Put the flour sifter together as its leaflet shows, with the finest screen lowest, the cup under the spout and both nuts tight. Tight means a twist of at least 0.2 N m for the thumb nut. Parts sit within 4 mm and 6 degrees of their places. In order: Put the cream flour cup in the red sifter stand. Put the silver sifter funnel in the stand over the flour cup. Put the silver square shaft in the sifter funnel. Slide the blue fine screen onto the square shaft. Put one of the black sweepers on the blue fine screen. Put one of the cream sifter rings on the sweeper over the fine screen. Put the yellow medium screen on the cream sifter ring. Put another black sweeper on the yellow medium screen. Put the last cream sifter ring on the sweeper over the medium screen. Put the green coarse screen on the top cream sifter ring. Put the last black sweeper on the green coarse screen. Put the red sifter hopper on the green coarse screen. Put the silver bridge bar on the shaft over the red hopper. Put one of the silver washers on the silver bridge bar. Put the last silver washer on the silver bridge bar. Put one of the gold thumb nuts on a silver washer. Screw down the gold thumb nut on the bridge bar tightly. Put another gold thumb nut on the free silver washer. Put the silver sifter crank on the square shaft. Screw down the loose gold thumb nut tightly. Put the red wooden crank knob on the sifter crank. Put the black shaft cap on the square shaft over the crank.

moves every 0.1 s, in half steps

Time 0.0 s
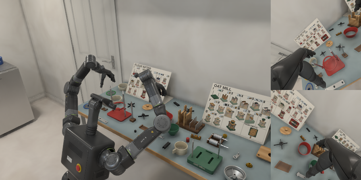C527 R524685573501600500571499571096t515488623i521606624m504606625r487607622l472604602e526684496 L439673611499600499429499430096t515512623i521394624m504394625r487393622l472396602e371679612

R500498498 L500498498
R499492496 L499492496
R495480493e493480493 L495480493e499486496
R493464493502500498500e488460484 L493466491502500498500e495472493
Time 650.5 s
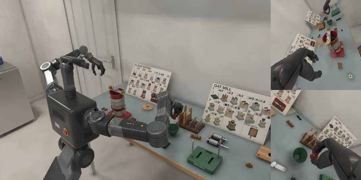C527 R550705548507600501571494570014t515531624i524559625m506560626r490543556l478542551e516665451 L415675662499600501402499519036t515479625i524428626m506428625r490460566l479461560e327649636

R443452540
R443456542
R441464543e514474539
R440468545 Le502506502
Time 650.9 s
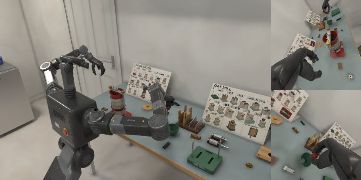C527 R538697557507600501571494570014t515531624i524559625m506560626r490543556l478542551e518661458 L415674662499600501402499519036t515479625i524428626m506428625r490460566l479461560e327648636

R440470545e513474547
R440472545
R440466545t500512496
R438468545
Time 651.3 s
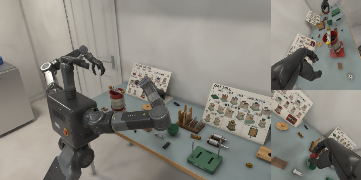C527 R525691566507600501571494571014t515531624i524559625m506560626r490543556l478542551e521655469 L415675663499600501402499519036t515479625i524428626m506428625r490460566l479461560e327650636

R443470540
R464480525
R487492508
hold
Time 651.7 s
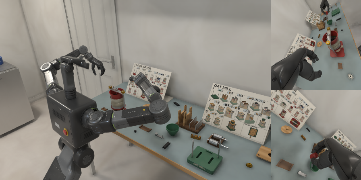C527 R518688571507600501571494571014t515531624i524559625m506560626r490543556l478542551e522652477 L415675663499600501402499519036t515479625i524428626m506428625r490460566l479461560e327650636

hold
hold
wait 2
R501500496
hold
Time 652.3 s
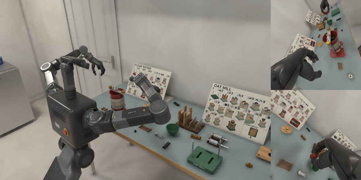C527 R519688570507600501571494571014t515531624i524559625m506560626r490543556l478542551e522652477 L415675663499600501402499519036t515479625i524428626m506428625r490460566l479461560e327650636

hold
hold
R475486518
R450474537e498468552
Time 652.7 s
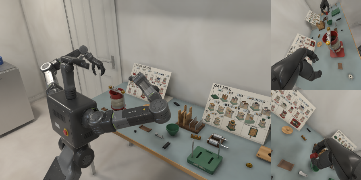C527 R515686573507600501571494571014t515531624i524559625m506560626r490543556l478542551e522651478 L415675662499600501402499519036t515479625i524428626m506428625r490460566l479461560e327650636

R436468547
R438470547
R438468545
R441470543
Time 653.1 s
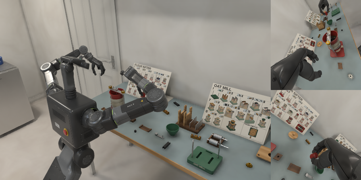C527 R502680583507600501571494571014t515531624i524559625m506560626r490543556l478542551e520644493 L415675663499600501402499519036t515479625i524428626m506428625r490460566l479461560e327650636

R441468543
R438470545
R438472545
R438476545
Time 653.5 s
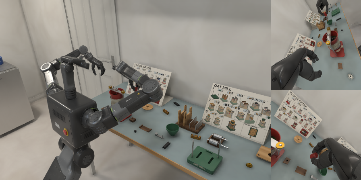C527 R489675592507600501571494570014t515531624i524559625m506560626r490543556l478542551e515637507 L415675663499600501402499519036t515479625i524428626m506428625r490460566l479461560e327650636

R440484547e465472565
R439494551
R441498553
R441498553
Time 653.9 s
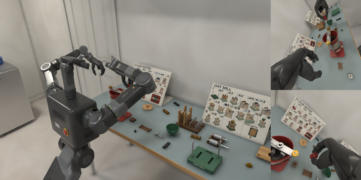C527 R476674604507600501571494571014t515531624i524559625m506560626r490543556l478542551e507633521 L415675663499600501402499519036t515479625i524428626m506428625r490460566l479461560e328650636

R441498551
R439498551
R439498551
R439498551
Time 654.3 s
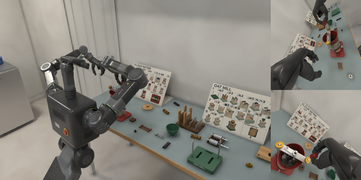C527 R463674615507600501571495571014t515531624i524559625m506560626r490543556l478542551e497631534 L415675663499600501402499519036t515479625i524428626m506428625r490460566l479461560e328650636

R441498551
R441500551t500511497m500493496
R444504548
R451508543
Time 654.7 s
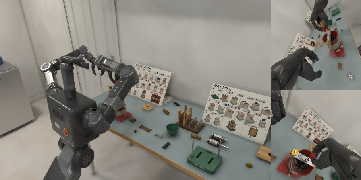C527 R451674626507600501571495571014t515531624i524559625m506560625r490543556l478542551e484631546 L415675663499600501402499519036t515479625i524428626m506428625r490460566l479461560e328650636

R465518531
R476526521
R486524510
R491516505m499494498
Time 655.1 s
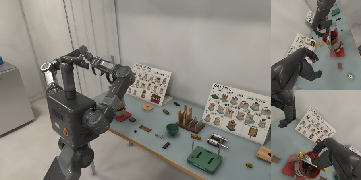C527 R446679630507600501571494571014t514531624i524559625m506560625r490543556l478542551e479634551 L415675663499600501402499519036t515479625i524428626m506428625r490460566l479461560e328649636

hold
hold
hold
hold
R500500498
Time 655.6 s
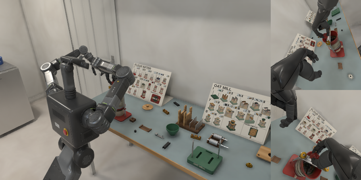C527 R446680631507600501571494571014t514531624i523559625m506560625r490543556l478542551e478634551 L415675663499600501402499519036t515479625i524428626m506428625r490460566l479461560e328649636

hold
R501502496
R503504496
R503506496
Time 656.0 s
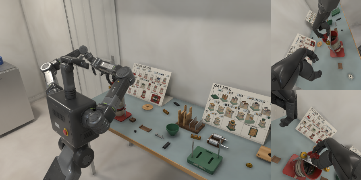C527 R446681631507600501571494571014t514531624i523559625m506560625r490543556l478542551e478634551 L415675663499600501402499519036t515479625i524428626m506428625r490460566l479461560e328650636

R501504496
R501502496
hold
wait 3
R501500496
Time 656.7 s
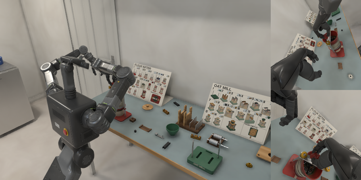C527 R446682631507600501571494571014t514531624i523559625m506560625r490543556l478542551e479635551 L415675663499600501402499519036t515479625i524428626m506428625r490460566l479461560e328650636

R501502496
R501504496
R500506498
R500506498
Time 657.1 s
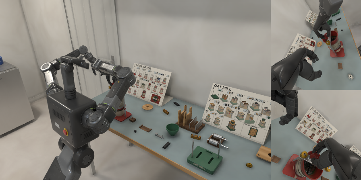C527 R447683631507600501571494571014t514531624i523559625m506560625r490543556l478542551e479635552 L415675663499600501402499519036t515479625i524428626m506428625r490460566l479461560e328650636

R501504496
R501502496
R501502496
hold
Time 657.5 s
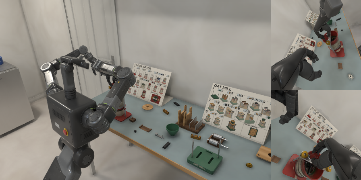C527 R447684631507600501571494571014t514531624i524559625m506560625r490543556l478542551e479636552 L415675663499600501402499519036t515479625i524428626m506428625r490460566l479461560e328650636

hold
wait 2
R501500496
R499502496
R498504498
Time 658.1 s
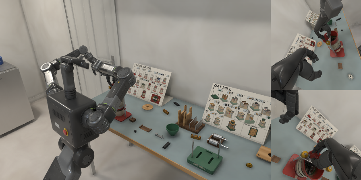C527 R447685631507600501571494571014t514531624i524559625m506560625r490543556l478542551e479636552 L415675663499600501402499519036t515479625i524428626m506428625r490460566l479461560e328650636

R498504498
R501504496
R501504496
R500504498
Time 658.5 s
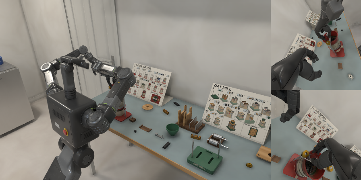C527 R446686631507600501571494571014t514531624i524559625m506560625r490543556l478542551e480637552 L415675663499600501402499519036t515479625i524428626m506428625r490460566l479461560e328650636

R500504498
hold
R501502496
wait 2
R501504496
hold
R501506496
hold
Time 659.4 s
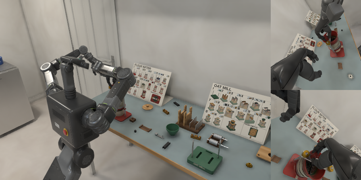C527 R446687631507600502571494571014t514531624i523559625m506560625r490543556l478542551e480637552 L415675663499600501402499519036t515479625i524428626m506428625r490460566l479461560e328650636

R501506496
R501508496
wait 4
R501506496
R501504496
R501502496
R501500496
R501498496
R501496496
R501496496
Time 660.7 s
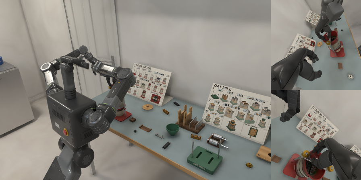C527 R446687631507600501571494571014t514531624i523559625m506560625r490543556l478542551e479637552 L415675663499600501402499519036t515479625i524428626m506428625r490460566l479461560e328650636

hold
R501496496
Rt502512497
hold
hold
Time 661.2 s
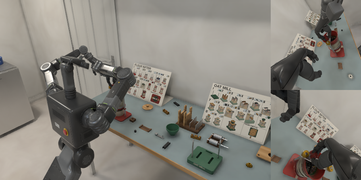C527 R447686631507600501571494571014t514531624i523559625m506560625r490543556l478542551e479637552 L415675663499600501402499519036t515479625i524428626m506428625r490460566l479461560e328649636

R499498496
R497498493t501510498m501495498
R493498491i499495499
R494498489
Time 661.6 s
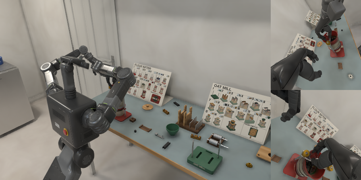C527 R446686630507600501571494571014t514531624i524559625m507560625r490543556l478542551e479637552 L415675663499600501402499519036t515479625i524428626m506428625r490460566l479461560e328649636

R492498489t501510497
R492498487
R492498485
R493498483t504509498
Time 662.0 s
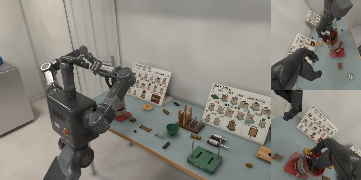C527 R444686628507600501570494571014t512531624i524559626m507561626r490543556l478542551e480636552 L415675663499600501402499519036t515479625i524428626m506428625r490460566l479461560e328650636

R495498481
R495498481m499493497
R497498479t506509498
R499498480i499497499
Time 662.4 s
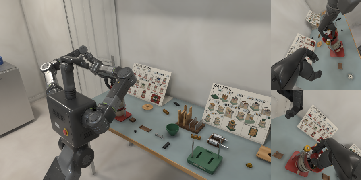C527 R443686625507600501570494571014t513531624i524558626m507562626r490543556l478542551e480635551 L415675663499600501402499519036t515479625i524428626m506428625r490460566l479461560e328649636

R501498480
R501498480
R501498482
R501498482
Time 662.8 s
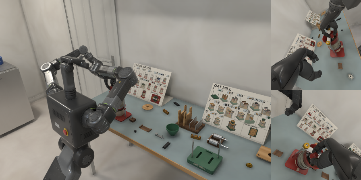C527 R443686622507600501570494571015t514531624i524560626m507561625r490543556l478542551e482635549 L415675663499600501402499519036t515479625i524428626m506428625r490460566l479461560e328649636

R501498482
R503498484
R504498488
R504498490
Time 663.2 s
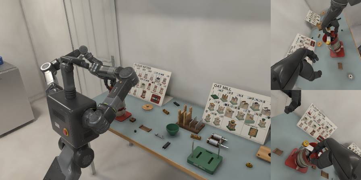C527 R444686620507600501570494571015t515531624i524559626m507561625r490543556l478542551e483634548 L415675663499600501402499519036t515479625i524428626m506428625r490460566l479461560e328649636

hold
hold
hold
R501498494
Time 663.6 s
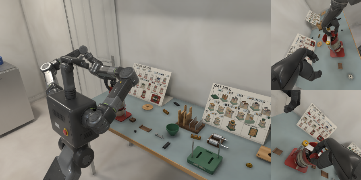C527 R444686620507600501570494571015t515530624i524559626m507561625r490543556l478542551e484634548 L415675663499600501402499519036t515479625i524428626m506428625r490460566l479461560e328650636

R503498492
R506496491
R506496489
R506498485
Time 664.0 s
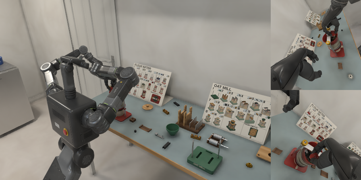C527 R444686619507600501570494571015t515530624i524559626m507561625r490543556l478542551e485634547 L415675663499600501402499519036t515479625i524428626m506428625r490460566l479461560e328649636

R508498485
R508498485
R508498485
R510498485
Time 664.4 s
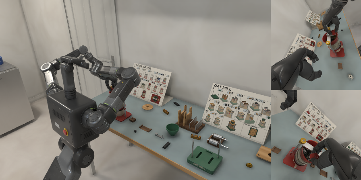C527 R446686616507600501570494571015t515531624i524560626m507560625r490543556l478542551e487634546 L415675663499600501402499519036t515479625i524428626m506428625r490460566l479461560e328649636

R512498486
R514498486
R514498488
R516498490
